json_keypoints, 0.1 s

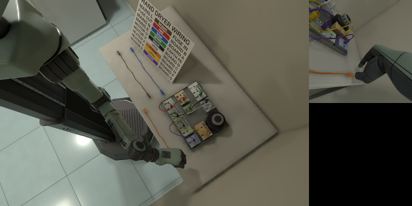R 455 -348 942, 31 -36 -88, 95 2 32, 9, tips 19 36 149, 20 77 151, 8 52 89, -13 48 80. Base. Camera 416 -348 2045, -5 28 -96, 99 -9 -8
{"arm": {"points": [418.1, -304.0, 1047.6, 441.2, -347.9, 937.4, 468.4, -347.4, 946.6], "thumb": [19.2, 36.4, 148.6], "index": [20.5, 76.7, 150.7], "middle": [8.3, 51.9, 89.1], "ring": [-13.5, 48.4, 79.7]}, "base": [0.0, 0.0, 0.000]}

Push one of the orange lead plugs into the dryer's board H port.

{"arm": {"points": [403.0, -282.9, 1021.3, 427.5, -350.7, 924.2, 455.1, -345.9, 932.3], "thumb": [19.1, 36.4, 148.6], "index": [20.3, 76.5, 150.6], "middle": [8.3, 52.4, 88.9], "ring": [-13.4, 48.4, 79.4]}}
